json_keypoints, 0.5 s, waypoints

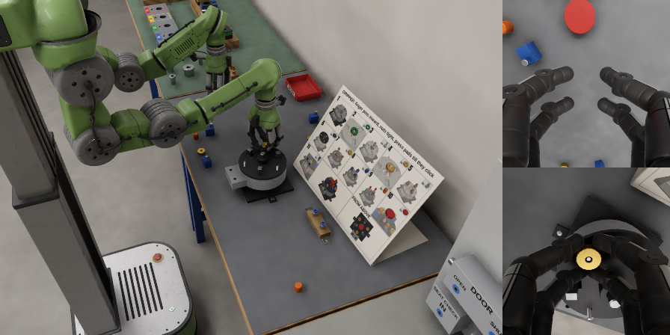R 531 -102 99, 0 0 -100, 50 -87 0, 7, tips 19 -9 147, 18 14 147, -18 8 147, -18 -6 147. L 482 195 119, 0 0 -100, 55 83 0, 25, tips 19 21 147, 18 -20 146, -18 -21 147, -18 21 146. Base. Camera 134 -1057 1012, 25 67 -70, 94 -35 -1
{"right": {"points": [531.3, -101.0, 218.6, 524.4, -89.6, 98.6, 538.0, -113.4, 98.7], "thumb": [19.0, -9.1, 146.7], "index": [18.4, 14.3, 146.9], "middle": [-18.4, 7.9, 146.9], "ring": [-18.4, -6.2, 147.2]}, "left": {"points": [481.4, 195.4, 238.8, 494.3, 214.2, 118.8, 469.3, 176.7, 118.7], "thumb": [18.6, 20.6, 146.6], "index": [18.4, -20.4, 146.1], "middle": [-18.4, -20.8, 146.7], "ring": [-18.4, 20.8, 146.4]}, "base": [0.0, 0.0, 0.000]}

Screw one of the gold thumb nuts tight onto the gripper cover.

{"right": {"points": [531.8, -101.7, 217.9, 531.0, -91.5, 97.9, 532.8, -111.4, 97.9], "thumb": [18.0, 0.6, 142.7], "index": [18.4, 1.5, 142.1], "middle": [-18.4, -2.4, 141.1], "ring": [-18.4, 5.8, 141.3]}, "left": {"points": [481.3, 195.4, 238.8, 494.3, 214.2, 118.8, 469.3, 176.6, 118.7], "thumb": [18.6, 20.5, 146.7], "index": [18.4, -20.8, 146.2], "middle": [-18.4, -21.0, 146.2], "ring": [-18.4, 21.1, 146.5]}, "base": [0.1, 0.0, 0.000]}
